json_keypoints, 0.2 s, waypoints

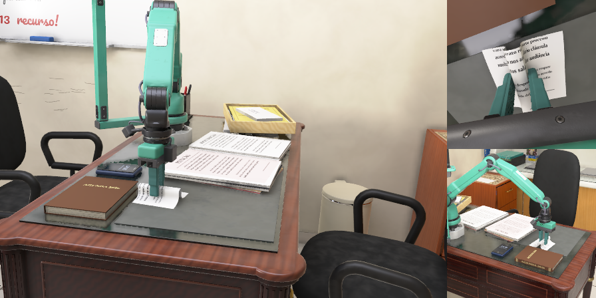R 470 -285 28, 0 0 -100, -63 78 0, 20. Camera 1385 -753 428, -78 56 -28, 58 82 4
{"arm": {"points": [470.2, -284.7, 148.0, 483.0, -300.4, 28.0, 457.8, -269.3, 27.9]}}

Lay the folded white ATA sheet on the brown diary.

{"arm": {"points": [470.2, -284.7, 185.9, 482.5, -299.8, 66.0, 458.3, -270.0, 65.9]}}
